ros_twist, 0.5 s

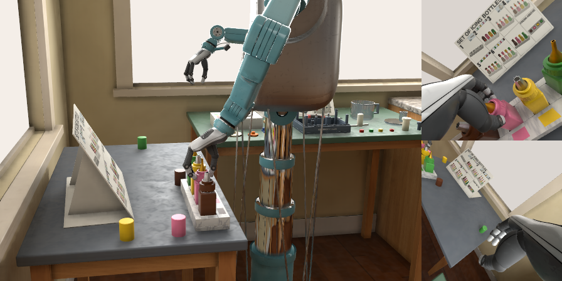R 299 -449 278, 0 0 -100, 87 50 0, 35, tips 16 22 124, 21 72 126, 4 72 125. L 262 334 124, 0 0 -100, -96 -28 0, 34, tips 16 -20 124, 21 -69 125, 4 -70 125. Base. Camera 233 1664 588, 0 -96 -26, -100 -1 1

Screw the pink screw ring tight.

right_twist: {linear: {x: 0.000, y: 0.000, z: 0.000}, angular: {x: 0.00, y: 0.00, z: 0.00}}
right_gripper: {position: 0.035}
right_thumb: {thumb_x: 0.000, thumb_y: 0.000, thumb_z: 0.000}
right_index: {index_x: 0.000, index_y: 0.000, index_z: 0.000}
right_middle: {middle_x: 0.000, middle_y: 0.000, middle_z: 0.000}
left_twist: {linear: {x: -0.003, y: -0.005, z: -0.001}, angular: {x: 0.00, y: -0.02, z: -2.06}}
left_gripper: {position: 0.019}
left_thumb: {thumb_x: 0.000, thumb_y: 0.000, thumb_z: 0.000}
left_index: {index_x: 0.000, index_y: 0.000, index_z: 0.000}
left_middle: {middle_x: 0.000, middle_y: 0.000, middle_z: 0.000}
cmd_vel: {linear: {x: 0.000, y: 0.000}, angular: {z: 0.000}}
